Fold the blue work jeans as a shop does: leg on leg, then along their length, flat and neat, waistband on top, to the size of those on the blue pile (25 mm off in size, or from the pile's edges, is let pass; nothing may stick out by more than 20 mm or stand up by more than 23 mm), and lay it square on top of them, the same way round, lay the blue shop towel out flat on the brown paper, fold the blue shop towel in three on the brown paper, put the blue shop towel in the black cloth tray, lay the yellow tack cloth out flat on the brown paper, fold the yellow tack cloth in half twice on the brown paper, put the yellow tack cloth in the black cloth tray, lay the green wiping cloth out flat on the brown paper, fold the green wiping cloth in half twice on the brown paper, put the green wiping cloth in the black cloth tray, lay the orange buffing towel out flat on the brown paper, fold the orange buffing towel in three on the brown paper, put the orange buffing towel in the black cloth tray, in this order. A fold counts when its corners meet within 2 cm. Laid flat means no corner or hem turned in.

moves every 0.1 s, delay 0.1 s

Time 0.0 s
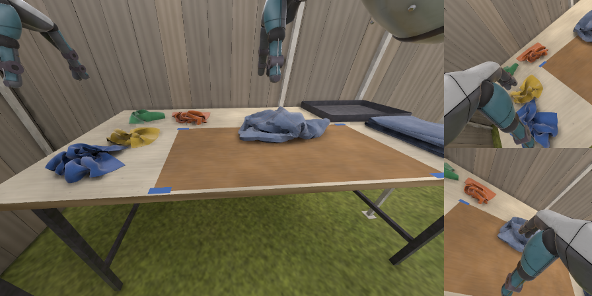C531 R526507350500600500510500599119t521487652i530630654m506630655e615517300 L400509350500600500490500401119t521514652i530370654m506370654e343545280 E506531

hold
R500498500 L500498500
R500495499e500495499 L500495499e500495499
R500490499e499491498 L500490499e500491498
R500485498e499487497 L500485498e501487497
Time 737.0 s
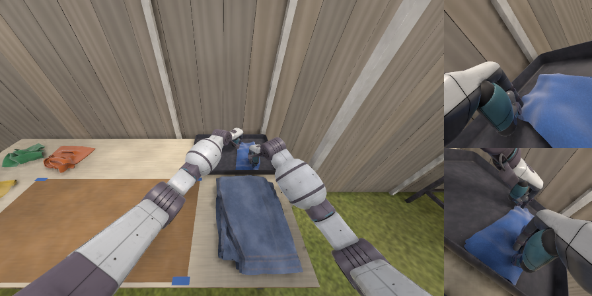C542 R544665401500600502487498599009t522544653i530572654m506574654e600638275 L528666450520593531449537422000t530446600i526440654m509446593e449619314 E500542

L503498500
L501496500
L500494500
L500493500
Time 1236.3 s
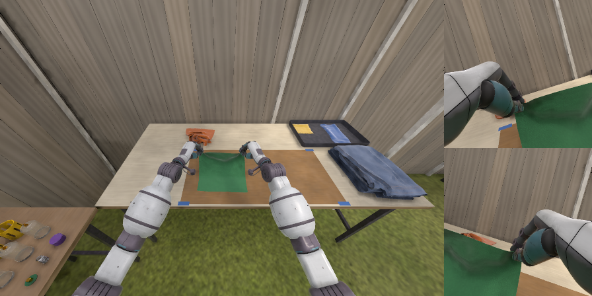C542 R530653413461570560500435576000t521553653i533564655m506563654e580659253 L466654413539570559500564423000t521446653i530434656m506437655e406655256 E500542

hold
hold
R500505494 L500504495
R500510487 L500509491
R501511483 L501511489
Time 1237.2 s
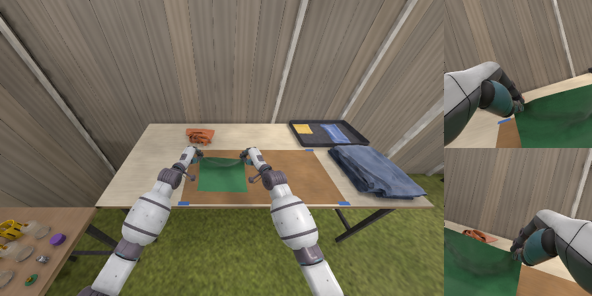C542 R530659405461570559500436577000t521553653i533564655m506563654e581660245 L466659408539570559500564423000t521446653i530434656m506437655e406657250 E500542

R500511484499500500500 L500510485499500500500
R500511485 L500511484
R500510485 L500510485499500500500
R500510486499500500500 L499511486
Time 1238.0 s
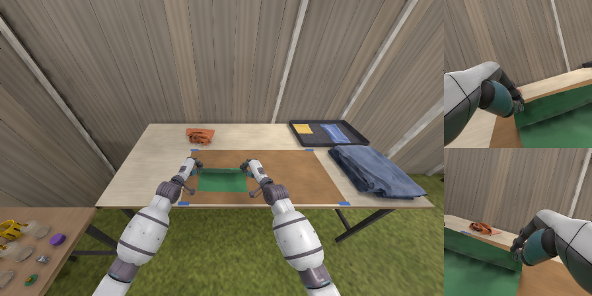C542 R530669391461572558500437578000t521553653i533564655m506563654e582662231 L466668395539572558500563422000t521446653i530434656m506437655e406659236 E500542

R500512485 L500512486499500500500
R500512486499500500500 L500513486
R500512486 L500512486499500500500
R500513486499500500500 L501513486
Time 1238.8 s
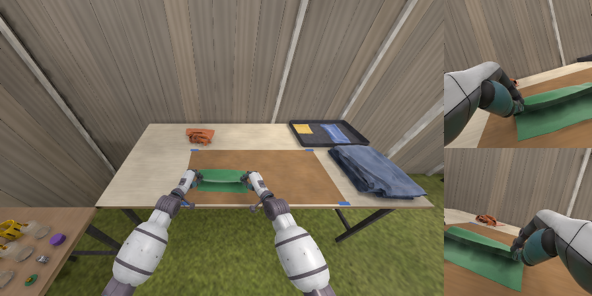C542 R530679379461574555500440580000t521553653i533564655m506563654e583661219 L466679382539574555500560420000t521446653i530434656m506437655e406660224 E500542

L500502498499500500500
hold
hold
hold
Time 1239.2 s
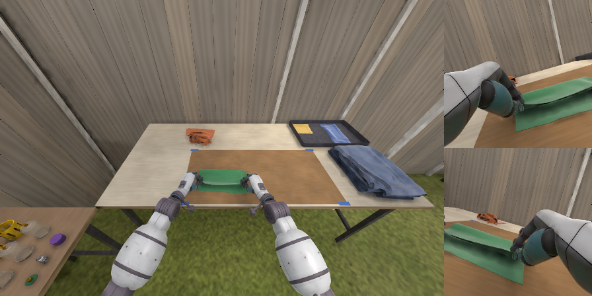C542 R530681377461574555500441581000t521553653i533564655m506563654e583661217 L466681381539575554500559419000t521446653i530434656m506437655e406659223 E500542

hold
hold
L500499499
hold
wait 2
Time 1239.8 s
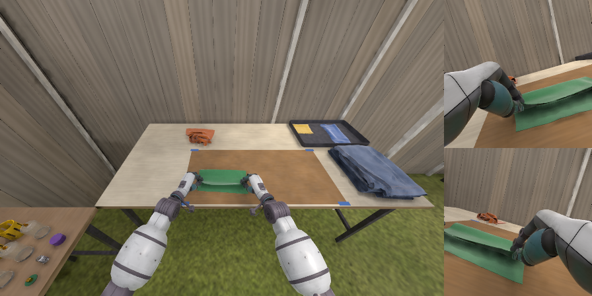C542 R530681377461574554500441581000t521553653i533564655m506563654e583661217 L466681380539575554500559419000t521446653i530434656m506437655e406659223 E500542

hold
R500501497 L500501498
R500501493 L500502495
R501502491 L500502494
R501502491 L501501494
R501502491 L501502494
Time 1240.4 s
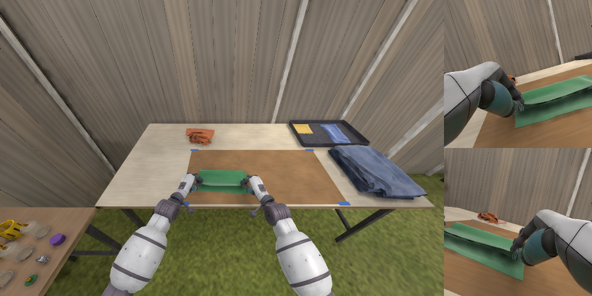C542 R530682375461574554500441581000t521553653i533564655m506563654e583661215 L466681379539575554500559419000t521446653i530434656m506437655e406659221 E500542

R501502491 L501503494
R500502491 L501502495
R500502492 L501502495
R500501495 L500501497
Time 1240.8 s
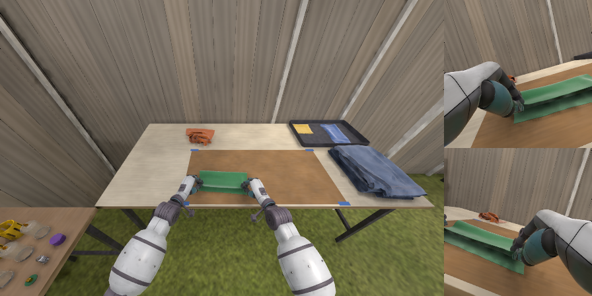C542 R530683371461574554500441581000t521553653i533564655m506563654e584660211 L467682376539575554500559419000t521446653i530434656m506437655e406659218 E500542

hold
hold
hold
hold
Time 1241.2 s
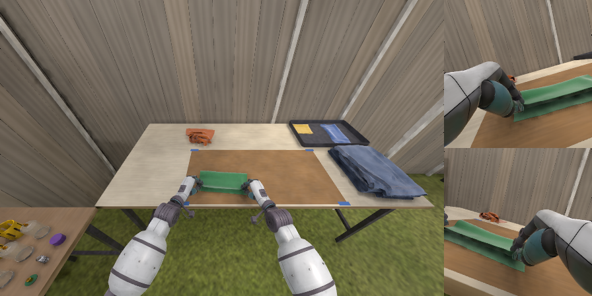C542 R530683369461574554500441581000t521553653i533564655m506563654e584660210 L467683375539575554500559419000t521446653i530434656m506437655e406659218 E500542

R501500498 L500500499
R501500495 L500500498
R500500494 L500501497
R500500495 L501501497
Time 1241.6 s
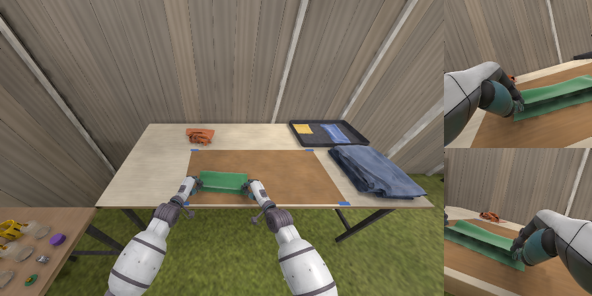C542 R531683368461574554500441581000t521553653i533564655m506563654e584660209 L467683375539575554500559419000t521446653i530434656m506437655e406659217 E500542

R500501495 L501501497
R500501494 L500500498
L500500498
L500500499
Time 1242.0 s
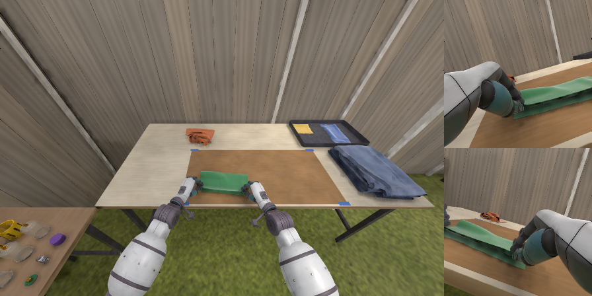C542 R530683366461574554500441581000t521553653i533564655m506563654e584659206 L467683374539575554500559419000t521446653i530434656m506437655e406659216 E500542

hold
hold
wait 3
R501499499 L500499500
R501498499t503520492i496488495m500495497 L500498501t503480491i499515493m500505496
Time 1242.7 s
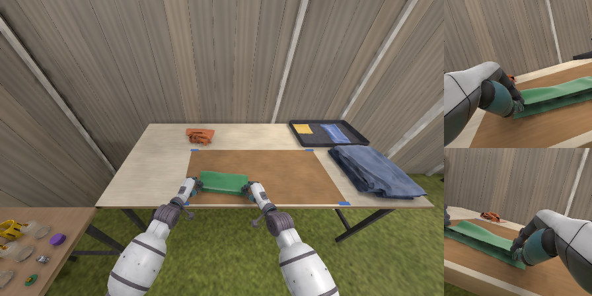C542 R530683366461574554500441581000t521553653i533564655m506563654e584659206 L467683373539575554500559419000t521446653i530434656m506437655e406659216 E500542

R500498499t502504497i497498498m500503499 L500497501t501496497i500504497m500497499
R499498499t501491499i499509500m500510500 Lt500510500i500493500m500490500
Rt502488500i499510500m500511500 Lt500513501i501492500m500489501
R500499500t502488501i499509500m500509501 Lt500514501i500493500m500490501
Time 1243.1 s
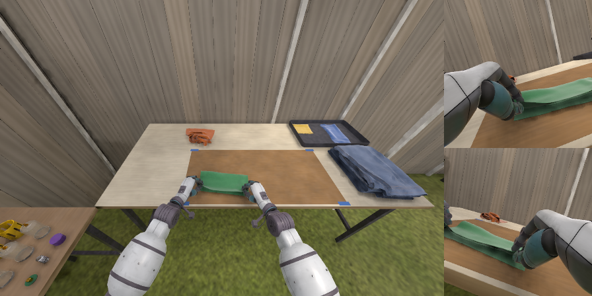C542 R530682365461574554500441581000t520549652i531569654m506569654e584659206 L467682374539575554500559419000t521450653i530430655m506431654e406659216 E500542

Rt500493501i499504500m500504501 Lt500507500m500496500
Rt500498500m500501500 Lt500502500i500499500m500500499
Rt500501500i500499500m500499500 Lt500499500i500501500m500501500
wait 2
L500499500
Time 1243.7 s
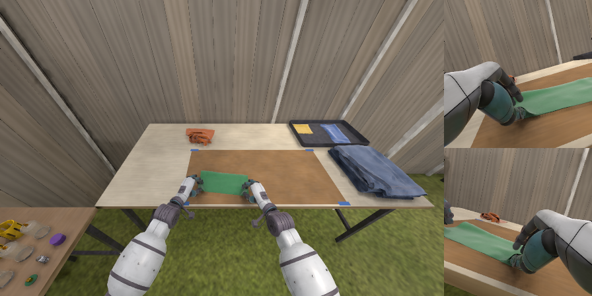C542 R531682365461574554500441581013t521541653i530575655m506575654e584659206 L467682374539575554500559419014t521459653i530426655m506425655e406659216 E500542

hold
L500500500
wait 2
R500499495t500498500i500502500m500502500 L499499496t500501500i500498500m500499500
R501498491t500495500i500504500m500505500 L499498491t500504500i500495500m500496500
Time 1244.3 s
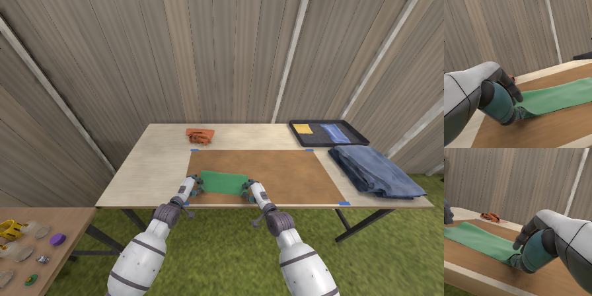C542 R531682365461574554500441581013t521541653i530575655m506575654e584659206 L467682374539575554500559419013t521459653i530426655m506425655e406659216 E500542

R501498488i500504500m500504500 L499498489
R501499488t500497500 L498498489
R502499490 L498498490
R502498490 L499498490
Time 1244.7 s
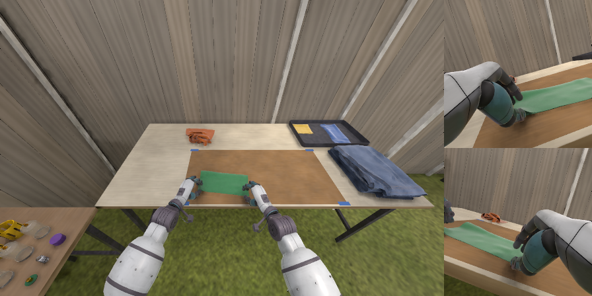C542 R531681361461574554500441581022t521537653i530579655m506579654e584658201 L466681370539575554500559419021t521463653i530421655m506421655e406658212 E500542

R502496490 L499496490
R502494491e498499490 L498494490
R502493491 L498494491
R501494491 L498494492
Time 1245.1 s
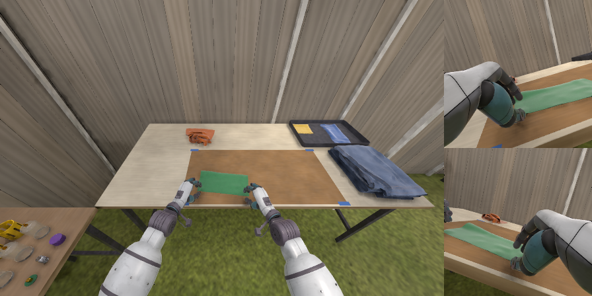C542 R532679356461574555500441581022t521537653i530579655m506579655e585657197 L466679365539575554500559419022t521463653i530421655m506421655e405657207 E500542

R502491494499500500500 L498490494
R502491495498500500500 L498491494499500500500
R501490497498500500500 L499490495498500500500
R501490497498500500500 L499490496498500500500
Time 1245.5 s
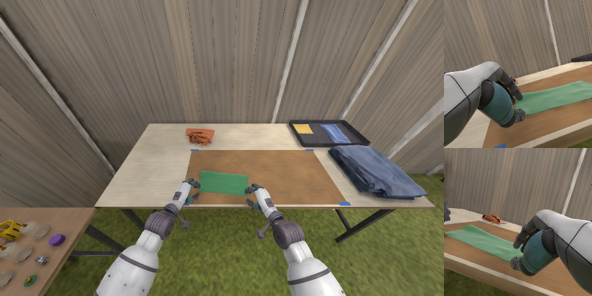C542 R533676353461575553500442581022t521537653i530579655m506579655e585656193 L465675361539575554500558419022t521463653i530421655m506421655e404656204 E500542

R501490497 L499489496498500500500
R502489497498500500500 L499490496498500500500
R502490497 L499489496498500500500
R502489498498500500500 L498490496498500500500
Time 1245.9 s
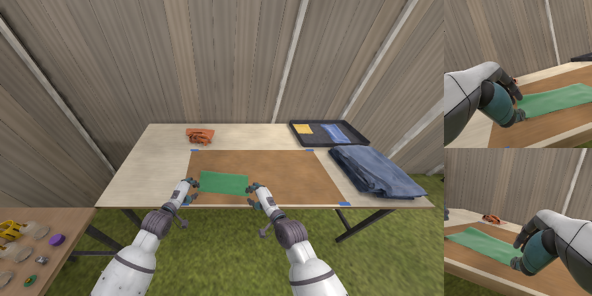C542 R533671351461577551500444583022t521537653i530579655m506579655e584656192 L464671359539576551500556417022t521463653i530421655m506421655e403656203 E500542

R501490497498500500500 L498490496498500500500
R501490497498500500500 L498490496498500500500
L499494497
R500498500
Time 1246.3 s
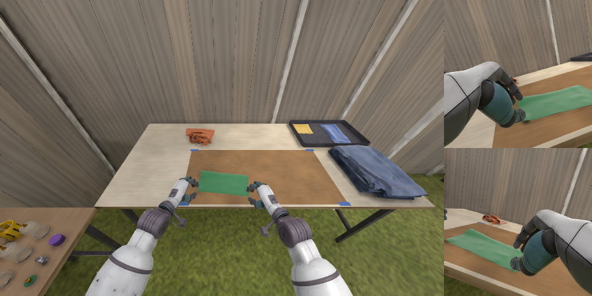C542 R534667350461578549500447585022t521537653i530579655m506579655e584656192 L464667357539578549500553415022t521463653i530421655m506421655e402655203 E500542

hold
hold
R497501508495498498500 L504501508494502503500
R494502516489497495500 L509501516489503505500
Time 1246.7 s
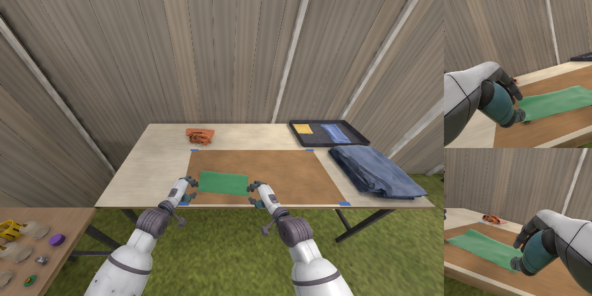C542 R534666350461578549500447585022t521537653i530579655m506579655e584656192 L464666357539578549500553415022t521463653i530421655m506421655e401655203 E500542

R493502521486496494500 L510501521487504506500
R492503520486496494500 L510504519486504506500
R493501518486496494500 L509501518486504506500
R493501517486496494500 L510501516486504506500
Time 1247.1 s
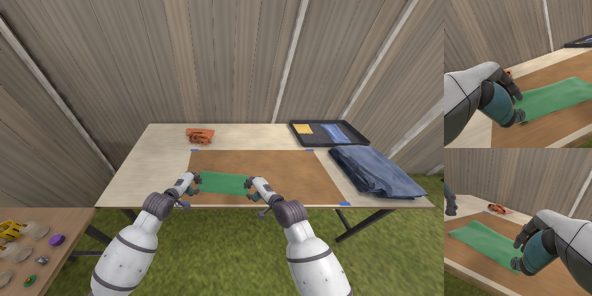C542 R531668357466588532492463593022t521537653i530579655m506579655e584660209 L468668364534589532492536407022t521463653i530421655m506421655e399657221 E500542

R493501517486496494500 L510501517486504506500
R493502518486496494500 L509502519486504506500
R492502519487496494500 L509502519486504506500
R492502520487496494500 L510502518486504506500
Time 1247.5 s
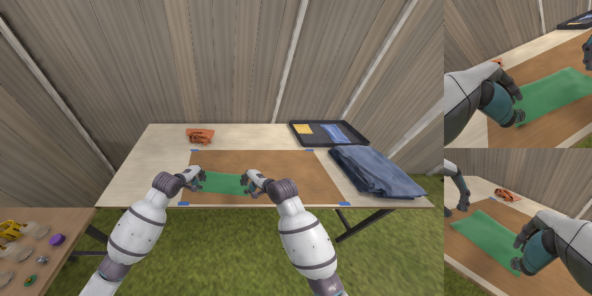C542 R528669364473596511484485598022t521537653i530579655m506579655e585660232 L471669371527596510484515403022t521463653i530421655m506421655e399655244 E500542

R492502519486496494500 L510502518487504506500
R492502518487496494500 L510503518487504505500
R494507515490497495500 L508508514489503504500
R496513511493498496500 L505512509493502503500
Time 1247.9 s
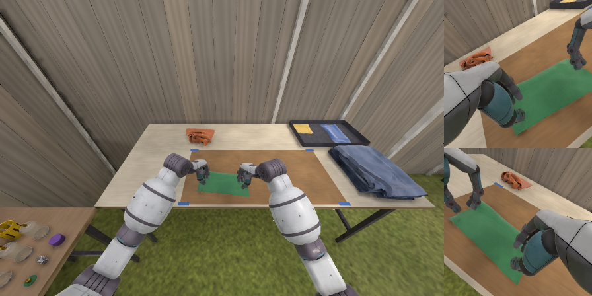C542 R525671371481598490478506597022t521537653i530579655m506579655e584658254 L476671378518598489477493403022t521463653i530421655m506421655e404652264 E500542

R498519504496499498500 L502519504497501502500
R499521500 L500521501
R500515499 L500514499
hold
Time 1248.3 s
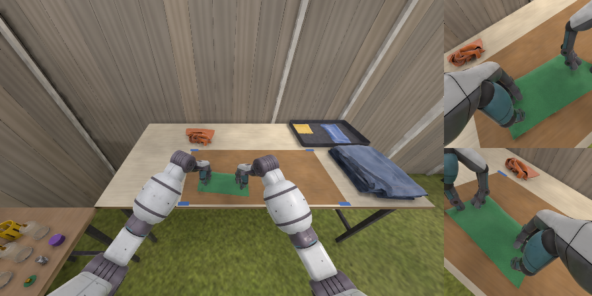C542 R524679373485597482476514596022t521537653i530579655m506579655e582657259 L477679380515597482476485404022t521463653i530421655m506421655e406651269 E500542

hold
hold
hold
hold
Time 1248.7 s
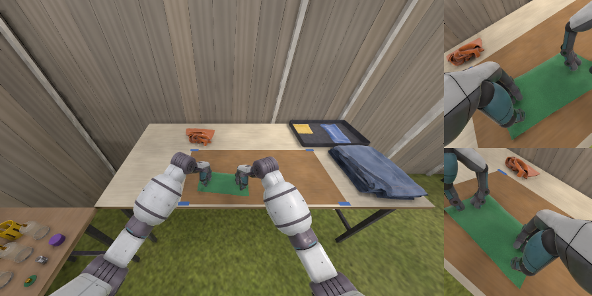C542 R524680373485597482476514596022t521537653i530579655m506579655e582657258 L477680380515597482476486404022t521463653i530421655m506421655e407651268 E500542

R500502500 L500502500
R500505500 L500505500
R499506500 L500506500
R499505500 L500506500
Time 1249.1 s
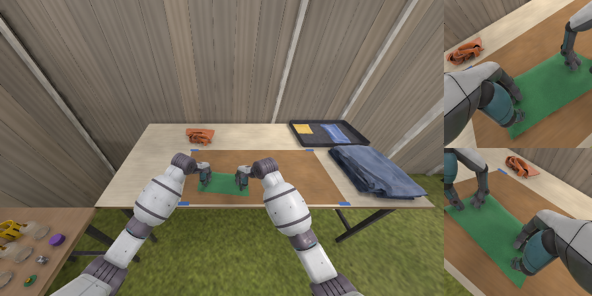C542 R524681373485597482477514596022t521537653i530579655m506579655e582657258 L477681380515597482476486404022t521463653i530421655m506421655e407651268 E500542

R500505500 L500506500
R500506499 L500505500
L500503500
hold
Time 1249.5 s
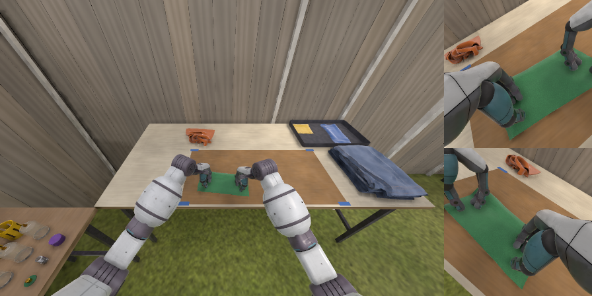C542 R524683373485597483477514596022t521537653i530579655m506578654e582657257 L477683380515597482476486404022t521463653i530421655m506421655e407652267 E500542

hold
R499501497e496502496 L501501507499501500500
R498501494m500501501 L501501513499502500500
R497501493500501500500m500502501 L501500516500503500500
R497501492 L502500517500503500500m499497501
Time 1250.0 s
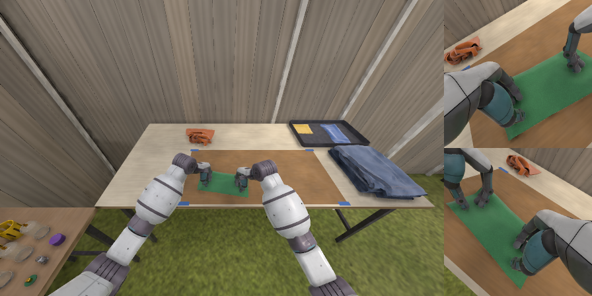C542 R523683372485597483476513596022t521537653i530579655m506578654e581658256 L477683383515597481474486404021t521463653i530421655m506423654e408651270 E500542

R496501492499501500500 L503501516500503500500
R495502493 L503500516501504500500m499496501
R494502494500501500500 L503500516500504500500
R493502494500501500500 L504500516500504499500m500496502
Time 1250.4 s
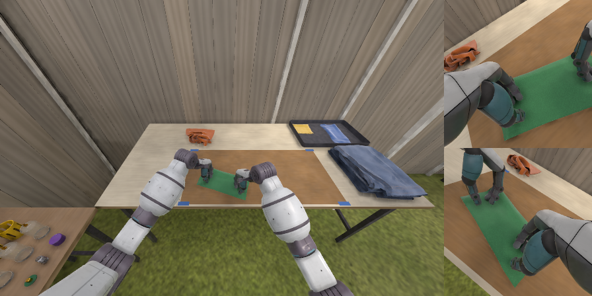C542 R522683369485597483478514597022t521537653i530579655m506579654e580659253 L478683390513597481469486406021t521463653i530421655m505422654e409649277 E500542

R493501494m500502501 L504501516500505499500
R493501494499501501500 L505501515500505500500
R492502495 L506501514500504500500m500496502
R491502495499501500500m500502501 L507501514500504500500
